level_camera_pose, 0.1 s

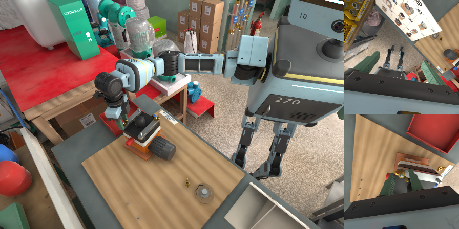R -230 586 489, 0 100 -1, 17 1 99, 36. L 414 293 242, 0 100 0, -96 0 28, 110. Base. Camera 772, -3 74 67, 100 3 0
R443646372500600499517501599036 L603573311500600500404500528110 B500500500

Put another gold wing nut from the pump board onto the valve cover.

R442642373500600499515501599036 L603573310
